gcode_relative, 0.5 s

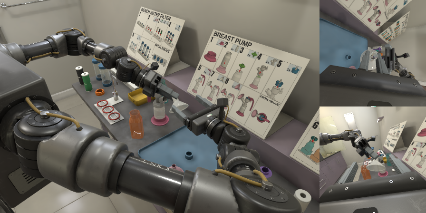R 504 -261 251, 26 96 5, 97 -26 0, 91. L 534 -182 229, 29 -87 -40, -31 -48 82, 19. Base. Camera -8 -644 710, 57 57 -59, 68 -74 -6

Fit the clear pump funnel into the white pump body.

T2 G91 G1 X-2.0 Y4.4 Z15.0 A-11.4 B11.8 C6.8 S9.0
